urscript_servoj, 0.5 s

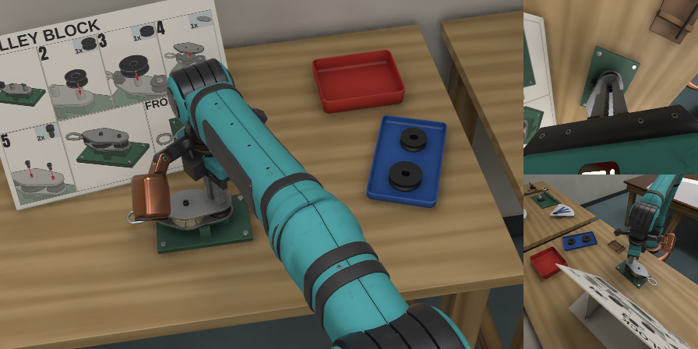R joints 48 11 91 0 77 -107, 534 -528 914, 0 0 -100, -85 52 -1, 8. Base. Camera 154 231 1877, 25 -63 -74, -95 -30 -6
servoj([0.8414, 0.1932, 1.5940, 0.0025, 1.3456, -1.8641])
rq_move(235)
set_base([0.000, 0.000, 0.0000])

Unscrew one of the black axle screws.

servoj([0.8404, 0.1944, 1.5893, -0.0005, 1.3515, -2.8976])
rq_move(255)
set_base([0.000, 0.000, -0.0004])
